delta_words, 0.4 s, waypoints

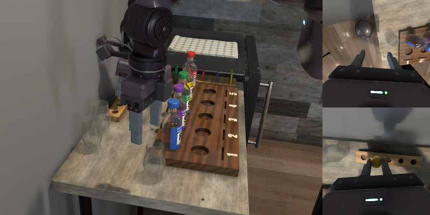R -114 480 965, -22 97 1, 3 0 100, 28. L -15 358 554, 0 100 0, 45 0 89, 66. Base. Camera 1414, 2 49 87, 100 -4 0

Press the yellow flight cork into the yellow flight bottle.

R right 39 up 100 away 13 close 28 L right 0
